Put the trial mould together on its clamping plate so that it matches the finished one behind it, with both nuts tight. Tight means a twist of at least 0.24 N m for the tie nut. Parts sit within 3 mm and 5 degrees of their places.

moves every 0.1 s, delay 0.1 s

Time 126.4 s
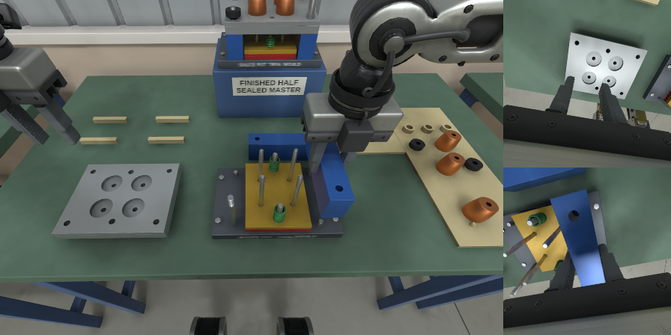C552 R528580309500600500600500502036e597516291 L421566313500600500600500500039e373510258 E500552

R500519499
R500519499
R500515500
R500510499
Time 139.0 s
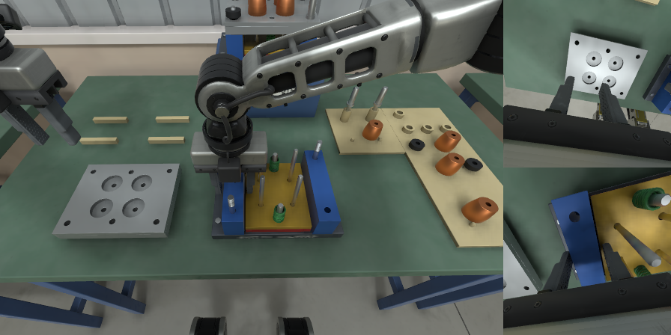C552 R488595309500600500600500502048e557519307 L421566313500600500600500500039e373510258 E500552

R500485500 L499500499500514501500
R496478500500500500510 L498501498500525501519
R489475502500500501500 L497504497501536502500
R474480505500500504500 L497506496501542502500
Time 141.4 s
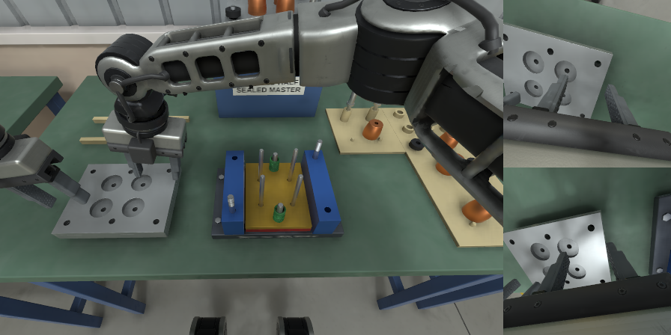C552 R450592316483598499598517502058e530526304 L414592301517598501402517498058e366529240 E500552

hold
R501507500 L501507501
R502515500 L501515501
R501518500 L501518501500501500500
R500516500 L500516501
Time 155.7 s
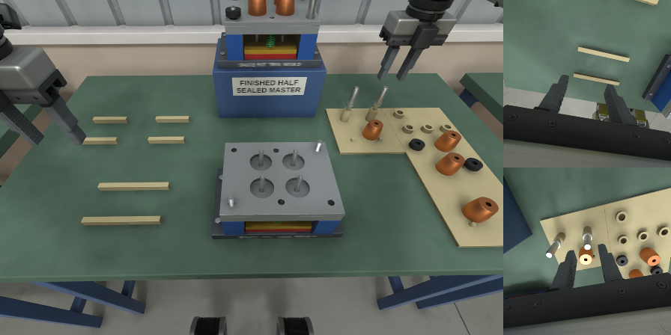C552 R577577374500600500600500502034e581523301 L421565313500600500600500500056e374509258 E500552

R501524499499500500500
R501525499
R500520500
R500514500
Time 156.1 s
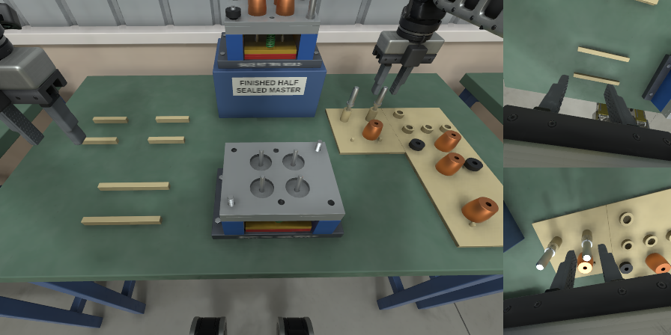C552 R577587373500600499600500502034e581528301 L421565313500600500600500500056e374509258 E500552

R500507500
R500503500500500500466
hold
hold
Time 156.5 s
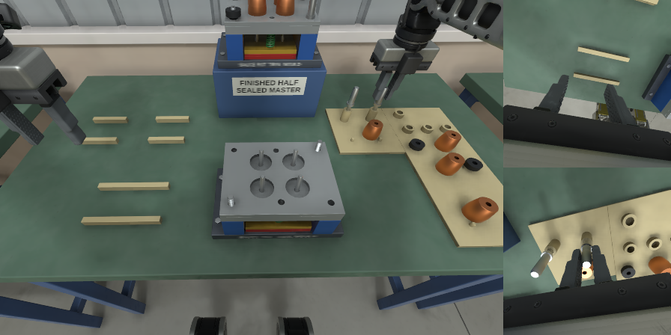C552 R577589373500600500600500502013e581529302 L421565313500600500600500500056e374509258 E500552

hold
R500498500
R500488500
R499477499
R497469496
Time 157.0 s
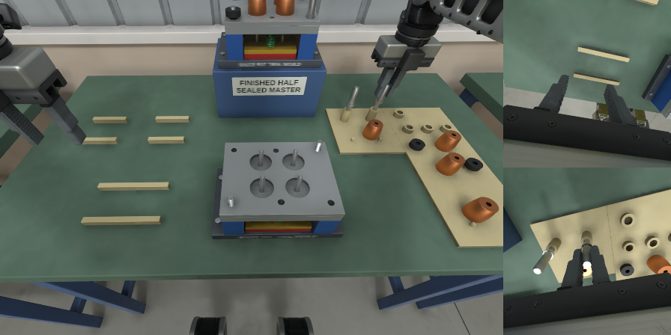C552 R577584373500600500600500502013e581526301 L421565313500600500600500500056e373509258 E500552

R494468491
R486475478 L500500500
R481484468
R478488463
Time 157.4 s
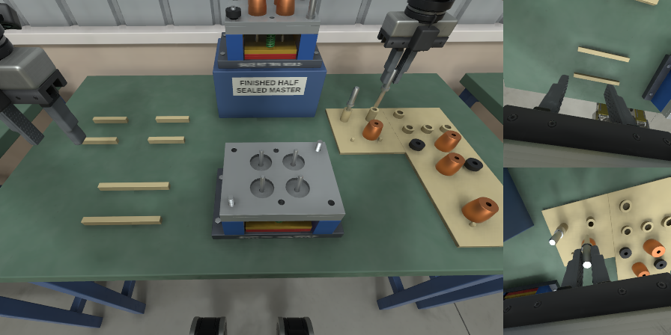C552 R571573365500600500600500502013e591520295 L421566313500600500600500500056e374509258 E500552

R472488456e526488479
R467487448
R465488444
R464489444
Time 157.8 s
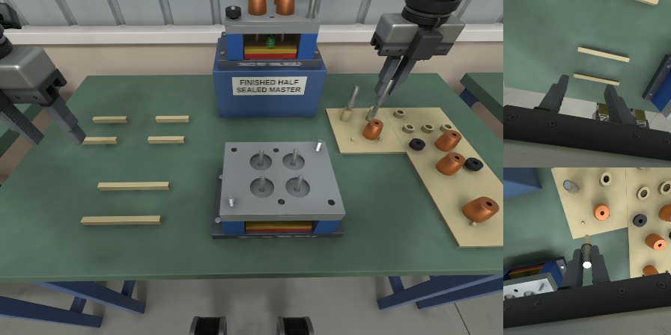C552 R558567343500600501600500502013e602515286 L421565313500600500600500500056e374509258 E500552

R464490444
R464490443
R464491443e500489496
R464492444e496487500
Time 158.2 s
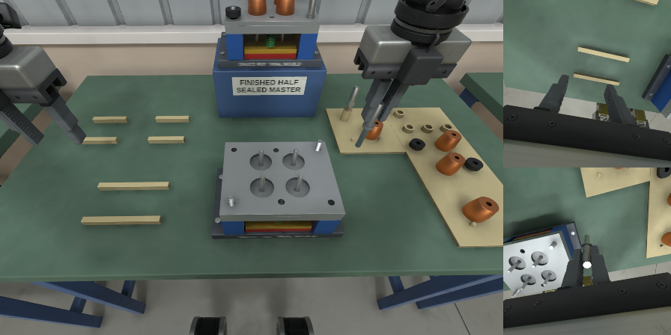C552 R542563318500600501600500502013e605511282 L421565313500600500600500500056e374509258 E500552

R466494446e491487504
R469497451
R476501464
R485505478
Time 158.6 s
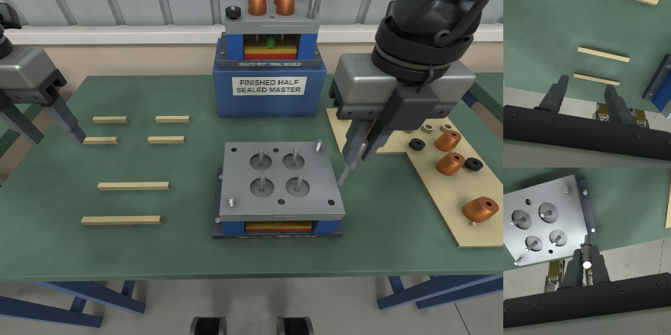C552 R530562298500600500600500502013e601507285 L421565313500600500600500500056e374509258 E500552

R493506490
R497505497
hold
hold
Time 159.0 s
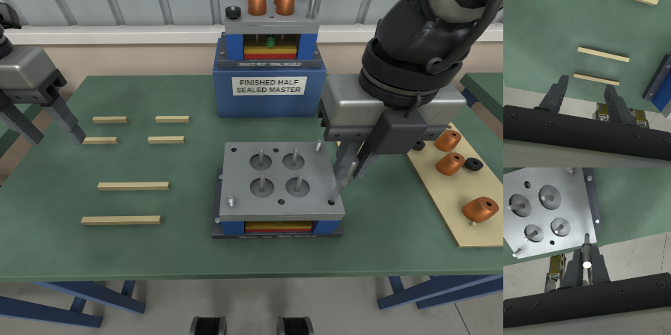C552 R528564295500600500600500502013e599507286 L421565313500600500600500500056e374509258 E500552

hold
R501501500
R501503500
R500504500
R500503500
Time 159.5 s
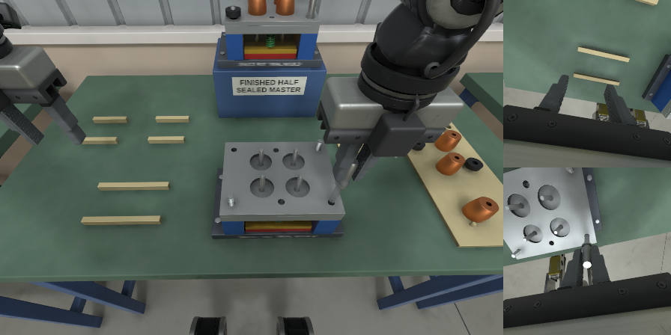C552 R528565295500600499600500502013e600508286 L421565313500600500600500500056e374509258 E500552

R500503500
R500504500
R500507500
R500512500
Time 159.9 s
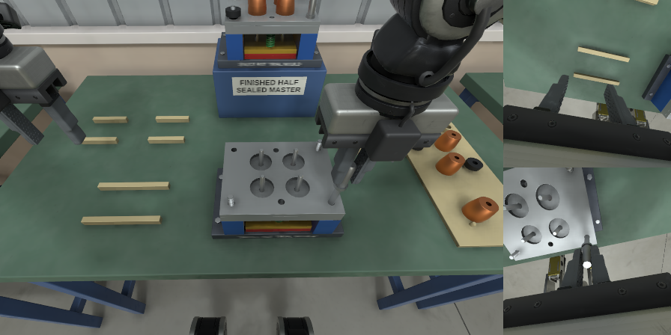C552 R528567295500600499600500502013e600509286 L421565313500600500600500500056e374509258 E500552

R500517500
R500519500
R500518500
R500515500
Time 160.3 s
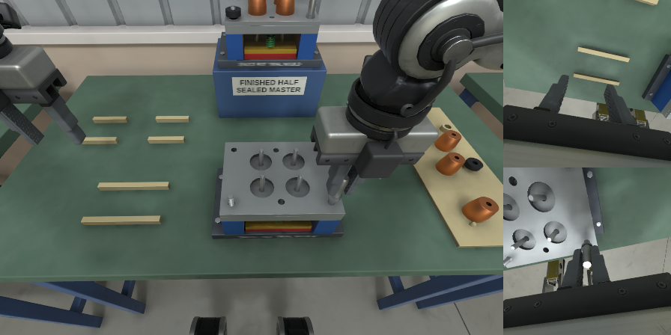C552 R528575295500600499600500502013e600513288 L421565313500600500600500500056e374509258 E500552

R500510501
R500506501
hold
hold
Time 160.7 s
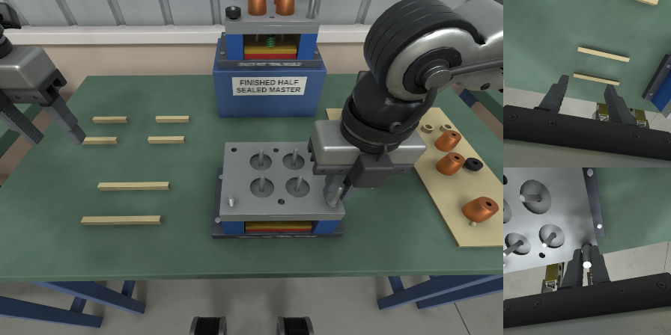C552 R528578295500600499600500502013e599514288 L421565313500600500600500500056e374509258 E500552

R500502500501500500515
hold
R500501500
hold
R500498500
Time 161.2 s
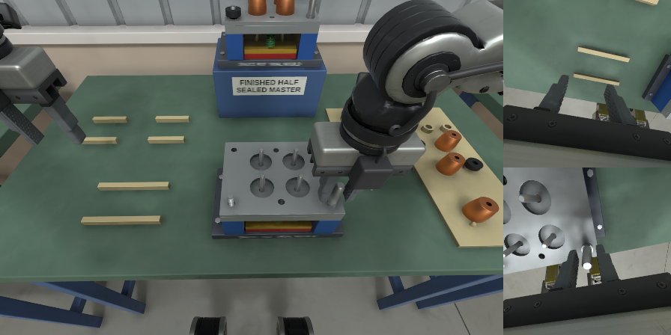C552 R528578295500600500600500502028e599514288 L421565313500600500600500500056e374509258 E500552

R500489500
R500479501
R502473505e501485494
R506473513500500500506
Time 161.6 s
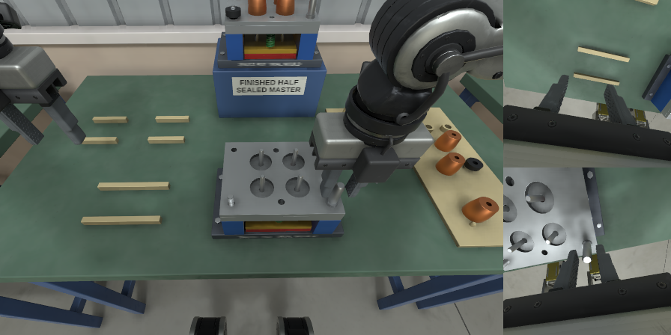C552 R528572296500600500600500502028e600510287 L421565313500600500600500500056e374509258 E500552

R513482532
R519494549
R523502556
R524504557
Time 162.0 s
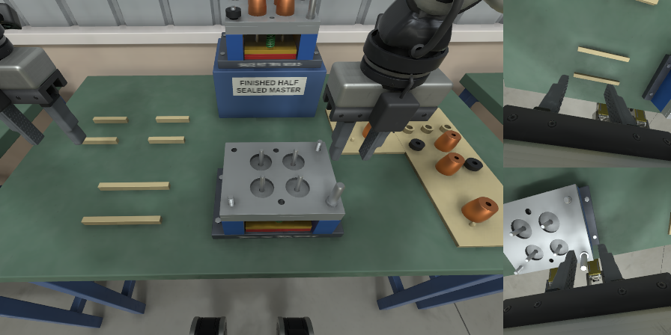C552 R534566312500600500600500502034e602512285 L421565313500600500600500500056e374509258 E500552

R524505558
R523506558e489504511
R523506558e485501513
R523507558
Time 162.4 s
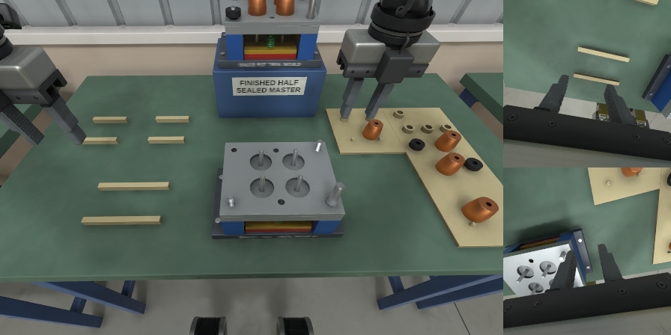C552 R545568337500600499600500502034e598514290 L421565313500600500600500500056e374509258 E500552

R523509558
R523510557
R520510551
R517511543501500499500
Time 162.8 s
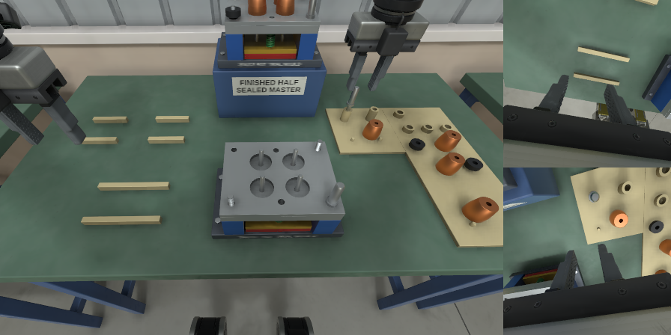C552 R555571361499600499600501501034e586518298 L421565313500600500600500500056e374509258 E500552

R512510530
R506509518
R502505509
hold
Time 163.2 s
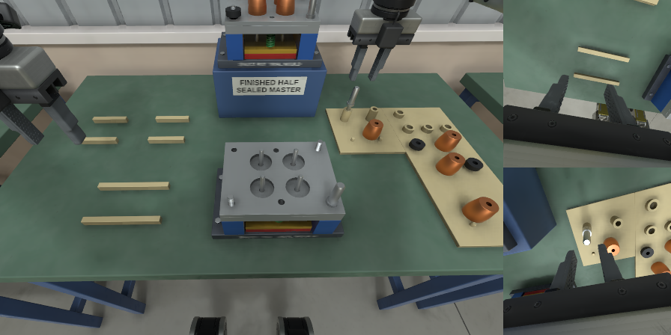C552 R559575373500600499600500501034e576521303 L421565313500600500600500500056e374509258 E500552

R500501500
hold
hold
R500508501
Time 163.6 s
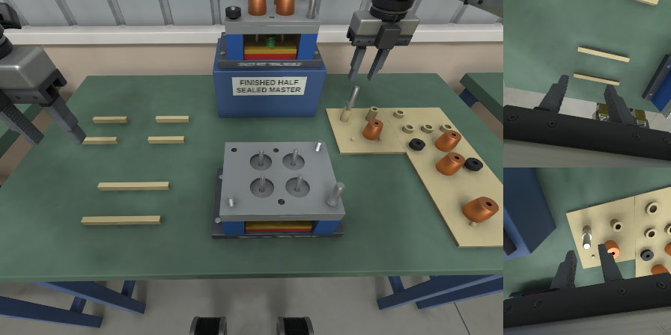C552 R559576373500600500600500502034e577521303 L421565313500600500600500500056e374509258 E500552

R500517501
R500524500
R500524500
R500520500
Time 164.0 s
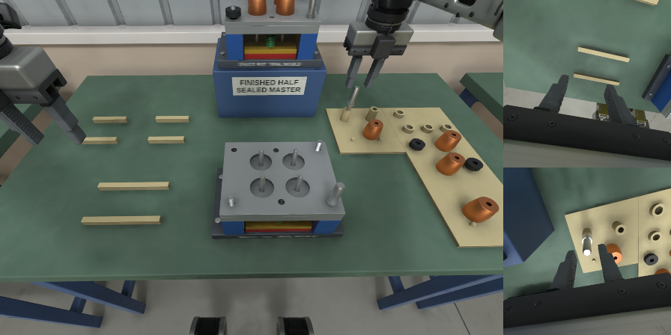C552 R559583373500600500600500502034e577525303 L421565313500600500600500500056e374509258 E500552

R500514500
R500507500
R500503500500500500466
hold
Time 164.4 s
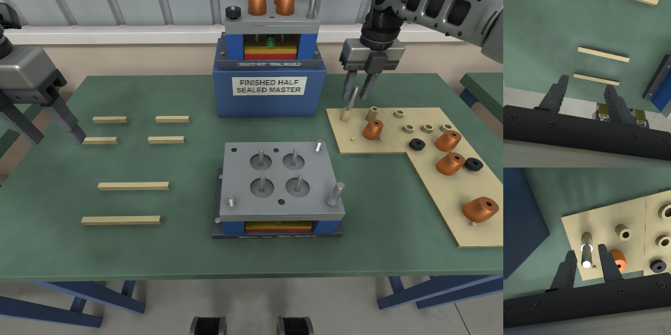C552 R559588373500600500600500502034e577527303 L421565313500600500600500500056e374509258 E500552

hold
hold
R500498500
R500488500
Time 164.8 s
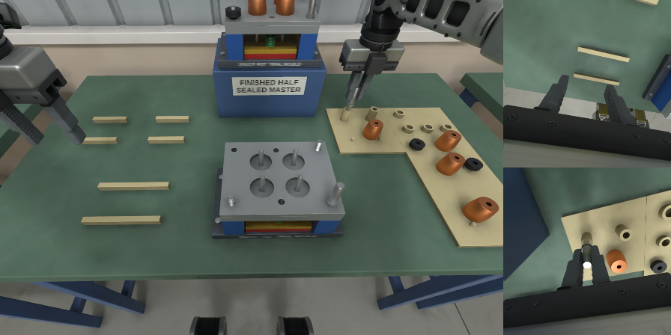C552 R559588373500600500600500502013e577527303 L421565313500600500600500500056e374509258 E500552

R500475500
R499465500
R497459498
R483456489
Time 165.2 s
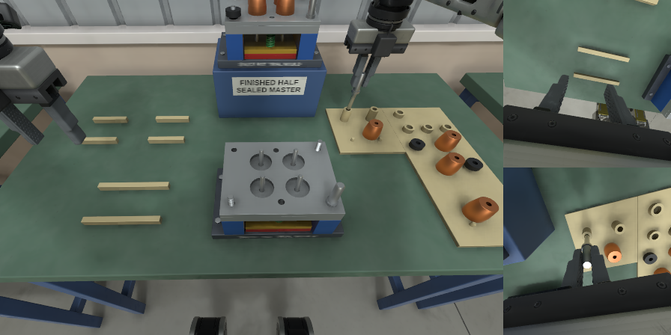C552 R559575373500600500600500502013e577521303 L421565313500600500600500500056e374509258 E500552

R467458478
R456468469
R449479465
R445487463e498486497
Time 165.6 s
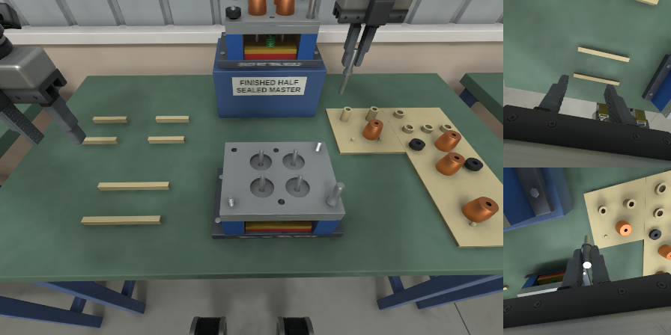C552 R541560361501600501600499502013e580512300 L421565313500600500600500500056e374509258 E500552

R444492462e492488500
R443496461e487491502
R443499461
R444501462
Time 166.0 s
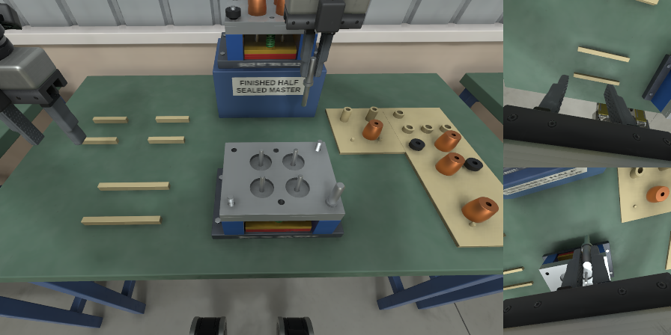C552 R517558344501600500600499502013e574508301 L421565313500600500600500500056e374509258 E500552

R444503462
R446505463
R451507467
R465509476
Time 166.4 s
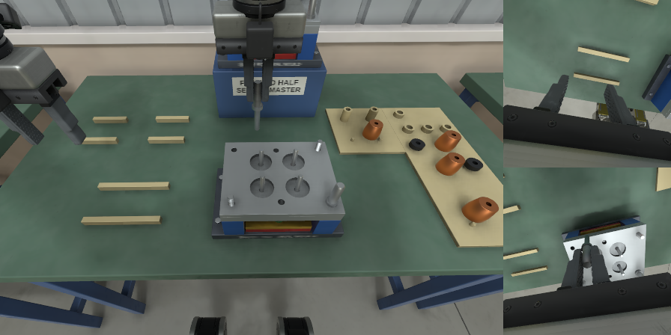C552 R493560328501600500600499501013e561506303 L421565313500600500600500500056e374509258 E500552

R479510485
R491509493
R497506498
hold
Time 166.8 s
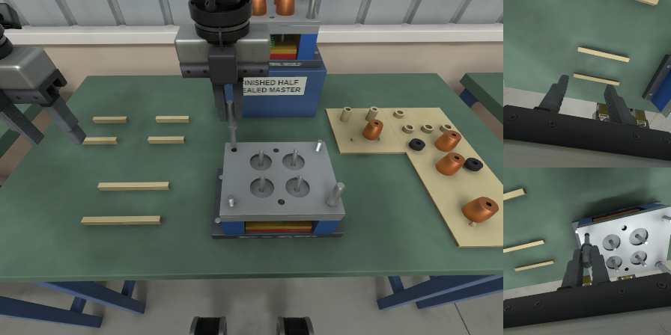C552 R487564324500600500600500502013e557508304 L421565313500600500600500500056e374509258 E500552

hold
R501500501
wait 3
R500501500
R500503500
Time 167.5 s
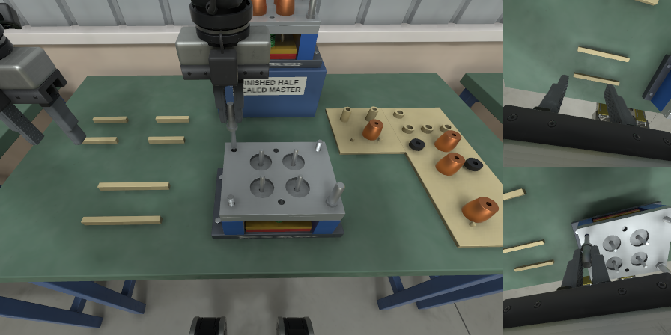C552 R488564324500600500600500502013e557508304 L421565313500600500600500500056e374509258 E500552

R500503500
R500503500
R500503500
R500504500
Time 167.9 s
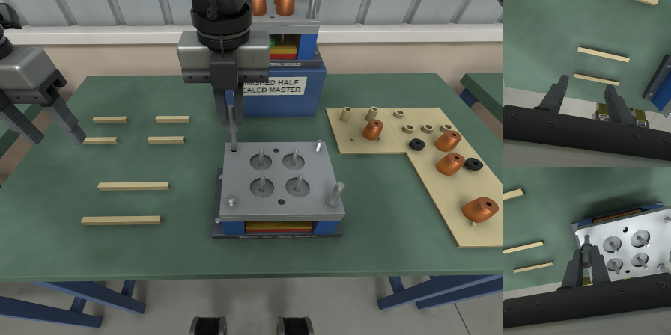C552 R488566324500600500600500502013e557509304 L421565313500600500600500500056e374509258 E500552

R500507500
R500512500
R500517500
R500519500
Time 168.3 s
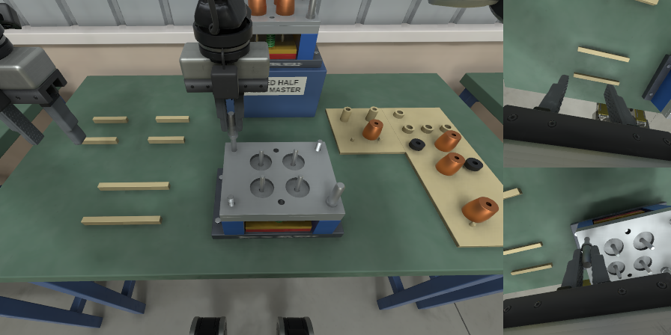C552 R488571324500600500600500502013e557511305 L421565313500600500600500500056e374509258 E500552

R500518500
R500514500
R500510500
R500507500
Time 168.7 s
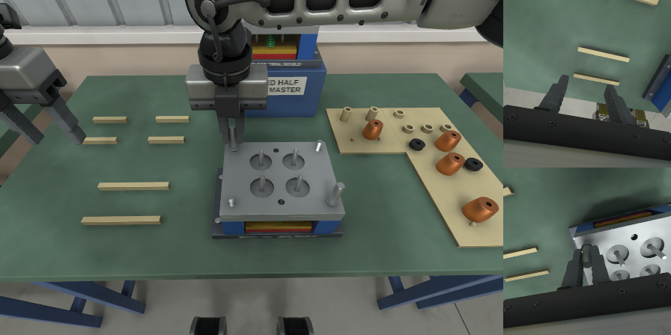C552 R488578324500600500600500502013e557514306 L421565313500600500600500500056e374509258 E500552

hold
hold
R500501500500500500515
hold
hold
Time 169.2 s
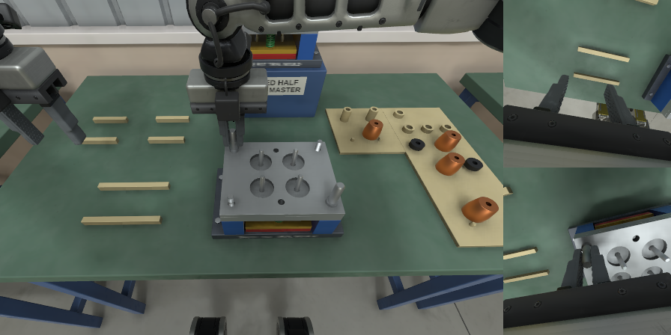C552 R488578324500600500600500502028e557515306 L421565313500600500600500500056e374509258 E500552

hold
R500498500
R500488500
R502477500
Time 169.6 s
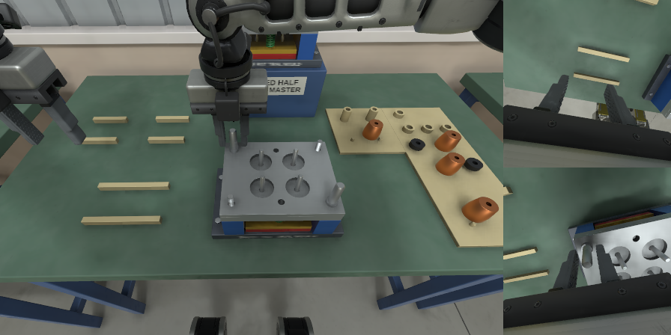C552 R488576324500600500600500502028e557514306 L421565313500600500600500500056e374509258 E500552

R511474501500502500500
R524478502500504500520
R543489502500507500500e539491491
R560501503500509500500e553497486
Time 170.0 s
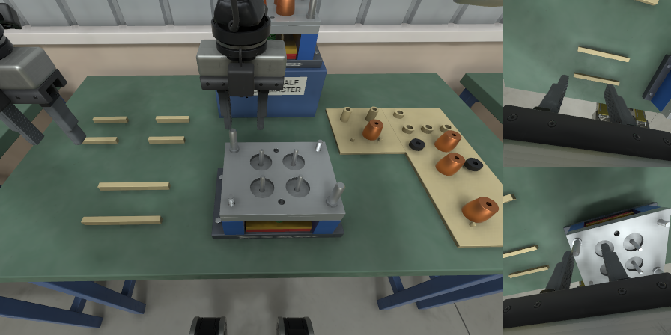C552 R499568325500600500600500495048e567509303 L421566313501600500600499500056e374509258 E500552

R567508504500510500500
R567510504500510500500
R567510504499510500500
R568511503499510499500
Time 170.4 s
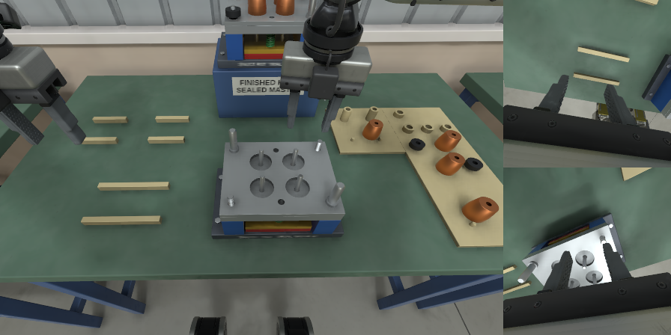C552 R528571326499600500598501480048e592512293 L421565313501600500600499500056e374509258 E500552

R568511503500510499500
R567511504500510500500e538509466
R567512504500509500500
R567512504500510499500
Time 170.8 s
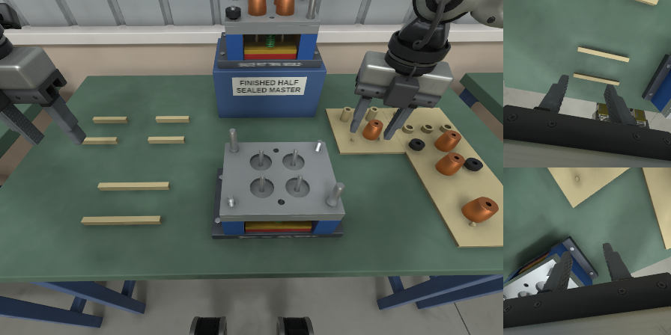C552 R558577328499600500594501466048e610517278 L421566313501600500600499500056e374509258 E500552

R566513503500510499500
R566513504500510499500
R567514504500510500500
R567514504500510500500
